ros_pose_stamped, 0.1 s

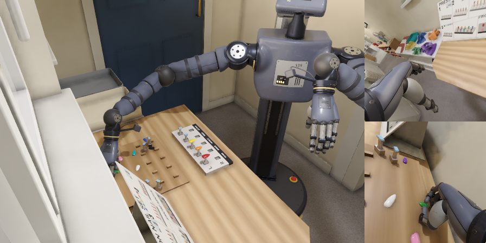R 534 -663 5, 2 0 -100, 100 4 2, 3, tips 18 33 107, 19 58 108, 7 43 69, -10 40 61, -21 39 55. L 527 24 276, 0 0 -100, -100 0 0, 96, tips 15 12 123, 21 -106 124, 4 -106 125, -13 -107 122, -28 -104 102. Base. Camera 1306 -228 873, -79 -16 -59, -18 98 -2
right_pose: {position: {x: 0.5344, y: -0.6626, z: 0.0049}, orientation: {x: 0.693, y: 0.721, z: 0.006, w: 0.008}}
right_gripper: {position: 0.0030}
right_thumb: {thumb_x: 0.0180, thumb_y: 0.0327, thumb_z: 0.1067}
right_index: {index_x: 0.0187, index_y: 0.0584, index_z: 0.1083}
right_middle: {middle_x: 0.0067, middle_y: 0.0432, middle_z: 0.0690}
right_ring: {ring_x: -0.0098, ring_y: 0.0397, ring_z: 0.0612}
right_little: {little_x: -0.0207, little_y: 0.0391, little_z: 0.0550}
left_pose: {position: {x: 0.5270, y: 0.0241, z: 0.2762}, orientation: {x: 0.707, y: -0.707, z: 0.000, w: 0.000}}
left_gripper: {position: 0.0960}
left_thumb: {thumb_x: 0.0151, thumb_y: 0.0120, thumb_z: 0.1231}
left_index: {index_x: 0.0211, index_y: -0.1057, index_z: 0.1242}
left_middle: {middle_x: 0.0040, middle_y: -0.1062, middle_z: 0.1253}
left_ring: {ring_x: -0.0125, ring_y: -0.1069, ring_z: 0.1216}
left_little: {little_x: -0.0281, little_y: -0.1044, little_z: 0.1022}
base: {forward: 0.0000, left: 0.0000, turn_left: 0.000}

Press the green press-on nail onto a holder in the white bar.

right_pose: {position: {x: 0.5325, y: -0.6614, z: 0.0242}, orientation: {x: 0.691, y: 0.722, z: 0.008, w: 0.010}}
right_gripper: {position: 0.0000}
right_thumb: {thumb_x: 0.0177, thumb_y: 0.0353, thumb_z: 0.1049}
right_index: {index_x: 0.0192, index_y: 0.0551, index_z: 0.1064}
right_middle: {middle_x: 0.0067, middle_y: 0.0432, middle_z: 0.0666}
right_ring: {ring_x: -0.0099, ring_y: 0.0398, ring_z: 0.0602}
right_little: {little_x: -0.0203, little_y: 0.0395, little_z: 0.0535}
left_pose: {position: {x: 0.5271, y: 0.0240, z: 0.2763}, orientation: {x: 0.707, y: -0.707, z: 0.000, w: 0.000}}
